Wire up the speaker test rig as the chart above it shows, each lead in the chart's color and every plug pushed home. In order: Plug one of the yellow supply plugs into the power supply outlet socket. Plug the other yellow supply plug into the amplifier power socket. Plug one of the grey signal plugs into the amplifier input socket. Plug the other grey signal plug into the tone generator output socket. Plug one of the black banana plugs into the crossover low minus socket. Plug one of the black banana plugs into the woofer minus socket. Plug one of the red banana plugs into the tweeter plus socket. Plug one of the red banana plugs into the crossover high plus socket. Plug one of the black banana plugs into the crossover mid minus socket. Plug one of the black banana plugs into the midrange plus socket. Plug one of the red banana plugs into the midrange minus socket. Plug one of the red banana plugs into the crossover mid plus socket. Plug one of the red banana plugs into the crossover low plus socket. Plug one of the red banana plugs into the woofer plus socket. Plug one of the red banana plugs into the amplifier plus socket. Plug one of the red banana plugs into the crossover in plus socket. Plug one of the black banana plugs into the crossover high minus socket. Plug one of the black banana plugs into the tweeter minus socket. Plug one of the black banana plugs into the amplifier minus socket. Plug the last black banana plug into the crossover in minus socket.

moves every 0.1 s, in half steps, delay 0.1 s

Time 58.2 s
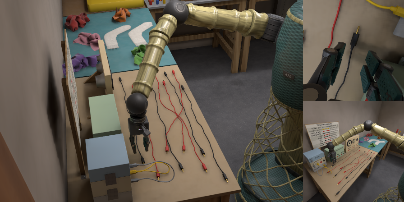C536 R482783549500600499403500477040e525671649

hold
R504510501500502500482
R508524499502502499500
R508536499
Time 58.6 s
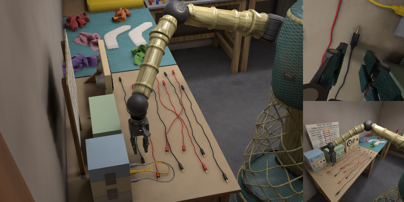C536 R482784549500600499402500478025e524671649

R506538498e496522493
R504536501e495522491
R502532499e497518490
R502526499e496518495
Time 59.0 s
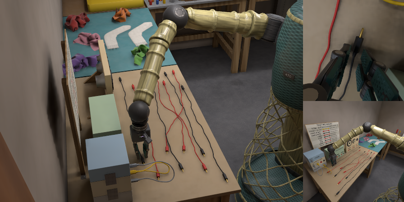C536 R483792549500600500402500478022e524675646

R502518499
hold
R500502500501500502490
R500502500503500501478
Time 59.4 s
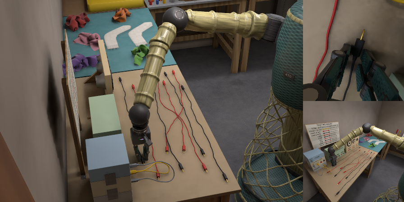C536 R483795549500600500402500478022e523678646

hold
R500502500500500500500
hold
hold
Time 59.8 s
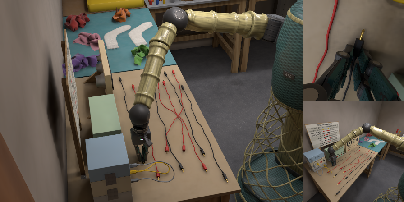C536 R484795549500600500403500478013e524678645

R503488503
R508474504500502500500
R512466505500512500500
R515470508500522500500
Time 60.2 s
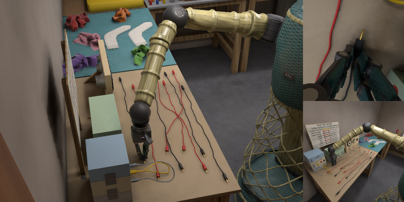C536 R484792550500600500402500480013e524675647

R520474510500536500500e506468513
R522476516500548500500e507466515
R523480518500552500500
R523484518499552498500
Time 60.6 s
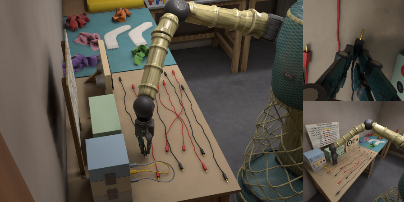C536 R489787553500600500400500509013e525668649

R521488521500552500500
R517492522500552500500e509468510
R514496525500552500500e507474510
R509500527498554501500e509474508
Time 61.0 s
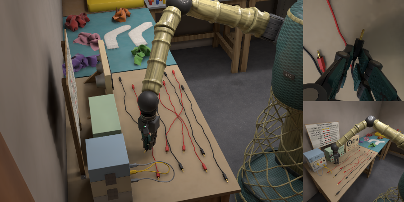C536 R493784557500600500412500547013e528660651

R502502527498554501500e510476505
R495504525500554500500e509482501
R484506522500552500500e505488496
R476508518500552500500e504492492
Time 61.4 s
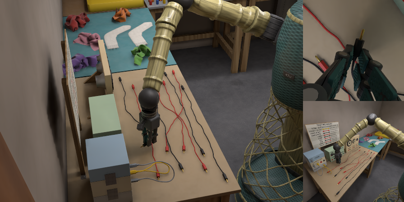C536 R493785563499600499438500579013e530655652

R469506514500552500500e503498489
R467506508501548502500e504502486
R470504503501538502500
R473504500501526502500
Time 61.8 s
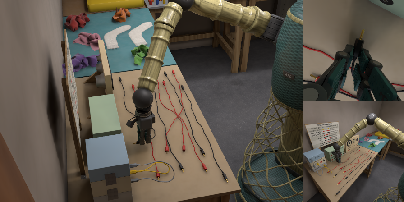C536 R486787566499600500471500596013e530655650

R474502498
R474502498
R485500499498500501500
R496498499
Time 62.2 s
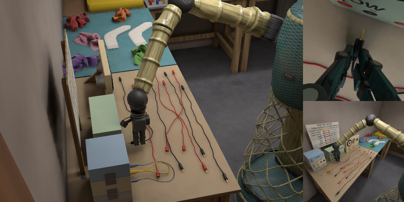C536 R480788566499600500479500598013e530657648

hold
hold
hold
R500500500
R496502499502502499500
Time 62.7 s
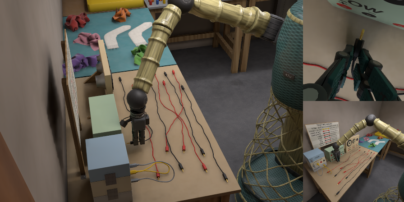C536 R480788565498600499479500598013e530657649

R487504498
R482506495
R480504496
R482500497
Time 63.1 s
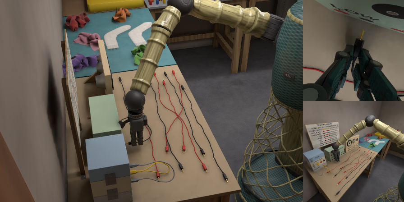C536 R477788565499600500480500598013e529659647

R484498497
R489498497499500504500
R493498498498500513500
R496498499497502518500
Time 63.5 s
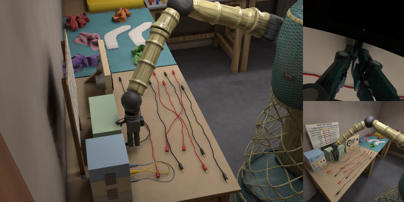C536 R474789564498600500480500598013e529661646

R497496499495502518500e514472491
R496494499497500516500
hold
hold
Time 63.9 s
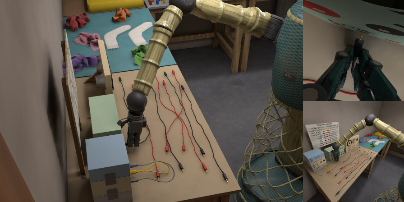C536 R474789564487599498480500598013e531656645

hold
hold
R491494499499500504500
R487494498498500507500
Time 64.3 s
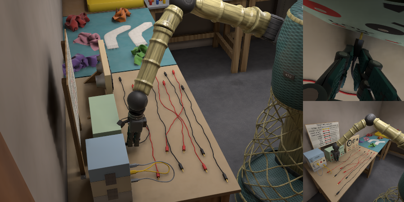C536 R473789564487599498480500598013e531656644

R484494497499502509500
R484494497
R482494495498500507500
R478496497499500509500
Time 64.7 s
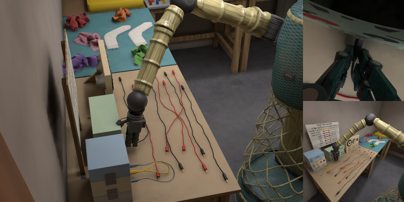C536 R472789564484599497480499598013e532656643

hold
hold
R494498500
R498500501500500500513
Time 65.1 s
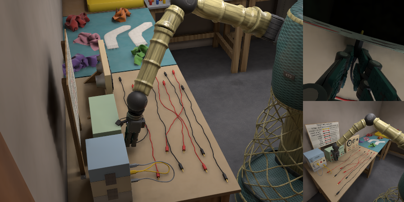C536 R470789564482598497480499598012e532655642

R500500500502500499500
hold
hold
R502496499
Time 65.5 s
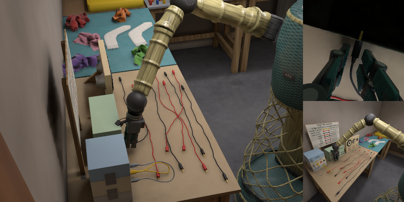C536 R470789564482598498480499598025e532655642

R509486503
R517476513499502498515
R525466540499506496500e503464543
R533464569499514492500e502458566
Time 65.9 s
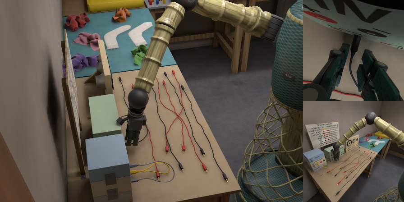C536 R473785566483598498481499598033e533652643

R530468595501522483500
R525474612502528479500
R517480618502532480500
R510484623501536485500e502482598
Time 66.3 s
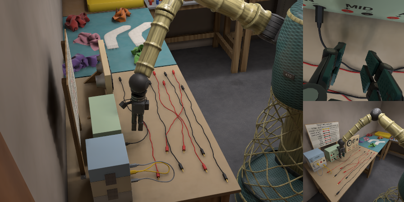C536 R478779587494600500498500600040e534644661

R502486625499540492500e508480596
R496488627501542496500e515474586
R491488624501542497500e517472574
R488490621501544497500e520476569
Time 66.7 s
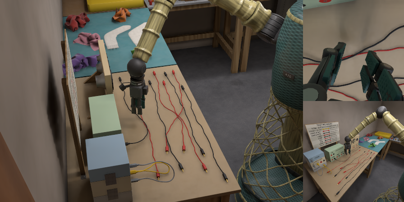C536 R478776614499600500528500596040e536638681

R485492623502546499500e520480563
R481494624502546499500e520484563
R476494623502546499500e518488562
R474496622502546499500e516494558
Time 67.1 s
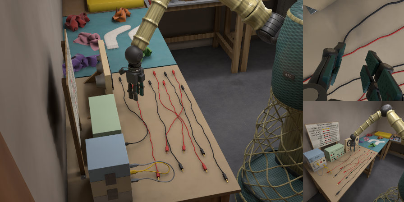C536 R475774641500600500559500581040e540634696

R471496620502544499500e515496554
R469496619500542500500e514500550
R464498618503542501500e511506547
R462502617503540501500
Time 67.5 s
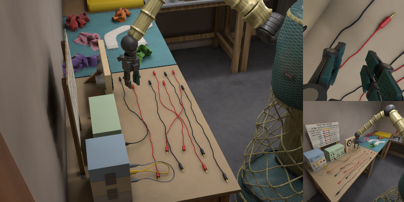C536 R468774667500600500582500557040e543633710

R456504613502536499500
R455506609502532499500e498526539
R457512596503526501500e493532538
R459516580501522502500
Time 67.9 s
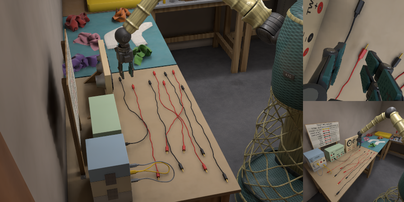C536 R458775691501600500594499534040e544638720

R466522557501514502500
R475526540502508499500
R485522519
R496516506501502502500
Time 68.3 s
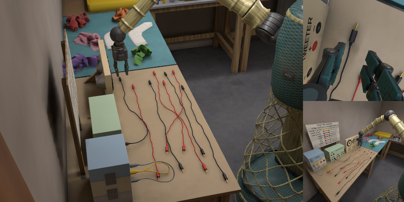C536 R451781703501600500597499525040e541645724

R502506499
hold
hold
hold
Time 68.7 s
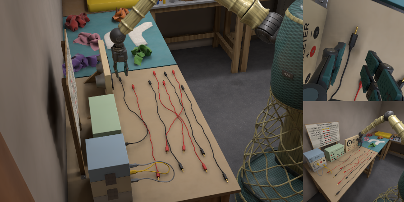C536 R450783704500600500597500524040e541646724

hold
hold
R501500497
R501500497
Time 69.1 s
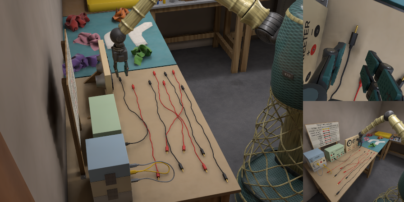C536 R451782703500600501597500524040e541645724

hold
hold
hold
hold
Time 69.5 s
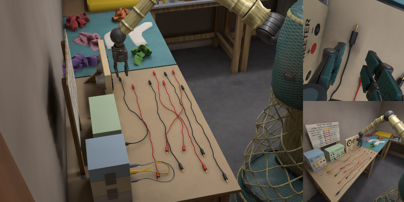C536 R451782703500600501597500524040e540646724

hold
hold
hold
hold
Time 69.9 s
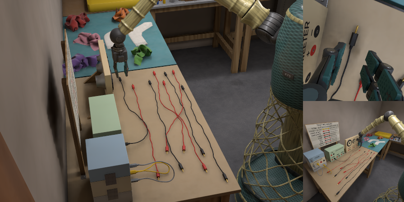C536 R450783704500600500597500524040e540646724

hold
R501498497
hold
hold
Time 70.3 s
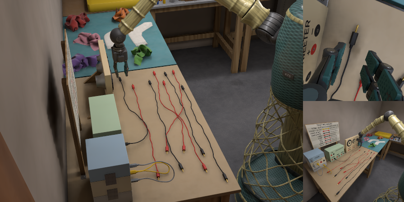C536 R451782703500600501597500524040e541646724

hold
hold
hold
hold
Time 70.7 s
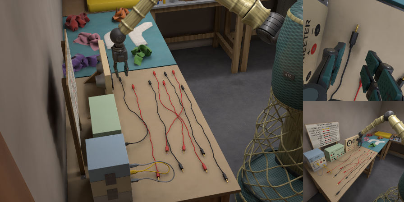C536 R451782703500600501597500524040e540647724

hold
hold
hold
R499510496500500500479
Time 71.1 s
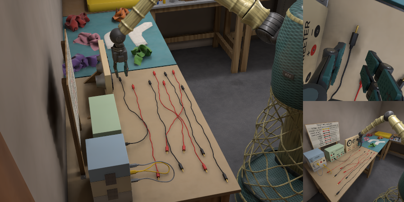C536 R450782703500600500597500524040e540647724

R496522495
R492534496500502500500e484528497
R493538498e482530497
R496540501500502500500e484528497
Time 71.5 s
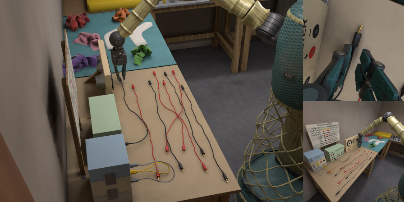C536 R449788702500600500597499523019e538650723

R497534499e489522497
R501524497
R503514497
hold
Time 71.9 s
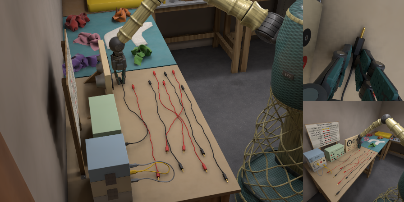C536 R448795703501600500597499523019e535655722

hold
hold
R503500497
R501500497500500500481
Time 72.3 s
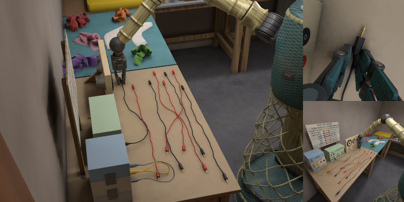C536 R449795703500600500597500523019e535655722

R502500499
hold
hold
hold
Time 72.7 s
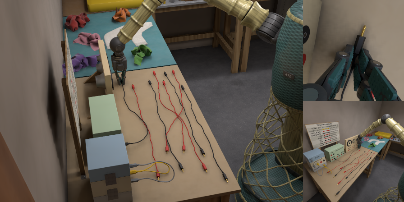C536 R449795702500600500597500523013e535655722

hold
hold
hold
R504488499
R508476498500498500500
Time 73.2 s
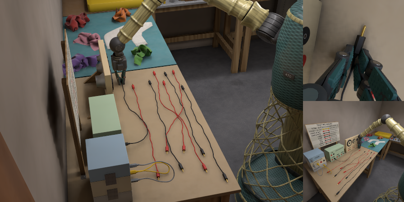C536 R449795703500600500597500523013e535656722

R513466494502494499500
R518460490502488499500
R526454481503480501500e524464509
R538452473504470501500e527460512
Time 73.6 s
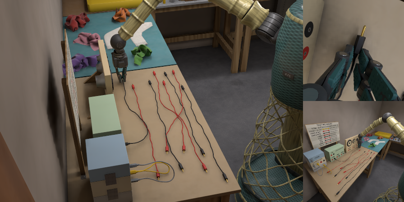C536 R451789702500600501596500527013e538650722

R547456464504458501500e527458506
R552464452505448503500e525460500
R551476444505444503500e518470498
R546486441505444503500e512482498
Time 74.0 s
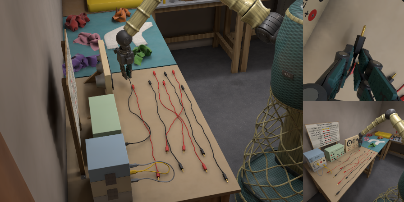C536 R460781695497600503584500555013e544639723

R537496440504444501500e504494501
R531504440503444501500e501502502
R525510441500444500500e497508503
R523514440499444498500e493514504
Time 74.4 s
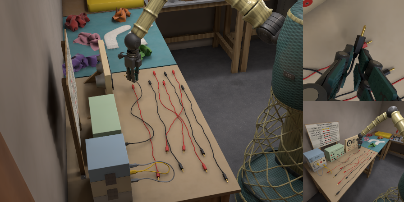C536 R469779681493600505553499585013e546636721

R516514432499444498500
R510516425500444500500
R496522422498444501500
R483526426498448501500e467546488
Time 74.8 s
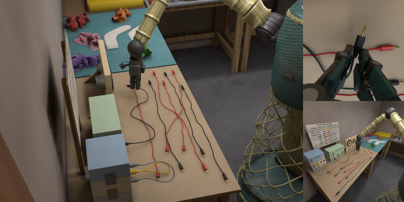C536 R472782667493600502513499599013e543640719

R469524443498458501500e467548488
R462520460498472501500e473540488
R464510474498486501500e480532490
R470502484e486520490
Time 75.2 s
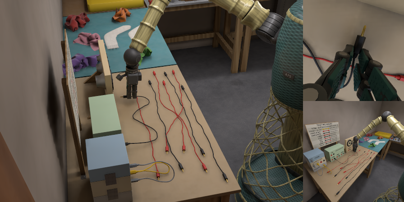C536 R466788654493600499481500598013e536649716

R483498493
R495500497500500500500
hold
hold
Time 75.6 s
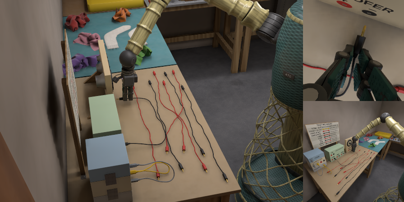C536 R462788652493600499479500598013e534652714

R494500500500498500500
R485502499500496500500
R482504497
R482500495
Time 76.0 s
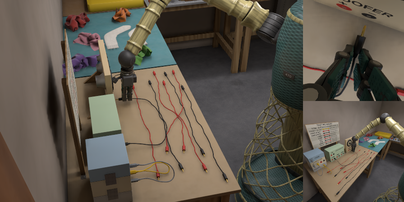C536 R461789652493600498477500597013e533653714

R484498497501500502500
R486498496
R491496497499500509500
R495496497497500516500
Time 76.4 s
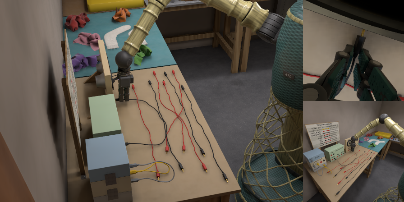C536 R457789651493600499477500597013e532655712

R495494497496500520500
R495492497495500518500e510478499
R497494497496500514500
R499496498
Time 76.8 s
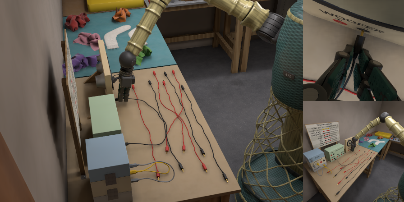C536 R456789651482598496477499597013e534651711

hold
hold
R495498497
R491498497499500504500
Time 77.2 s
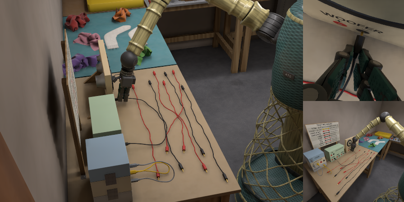C536 R456789651479598496478500597013e534650711

R486498496498500507500
R484498495498500507500
R480498496498498507500
R477498495498498507500
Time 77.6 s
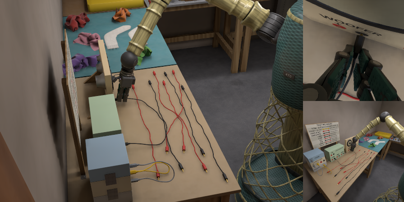C536 R455789651477597495478500598013e534650710

R483498493
hold
R486496494499500504500
hold
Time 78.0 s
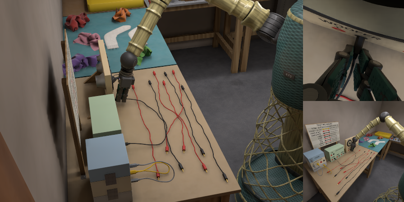C536 R454789650476597495477500597013e533650709

hold
R492496496
R499496498501498502512
R502496499500500500500
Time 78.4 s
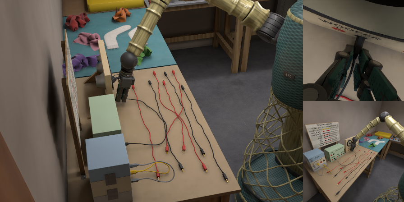C536 R454789650476597495478500597013e534649709

R504498501500500500500
hold
R502498499
R509488501
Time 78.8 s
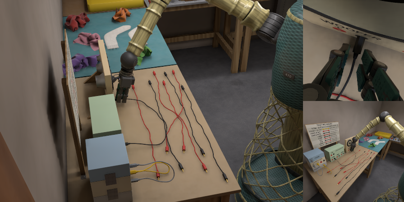C536 R454789650476597495477500597025e534649709

R516474505500502500500e516482516
R524470509500510500500e518474511
R529472512501520497515
R532474515500534494500
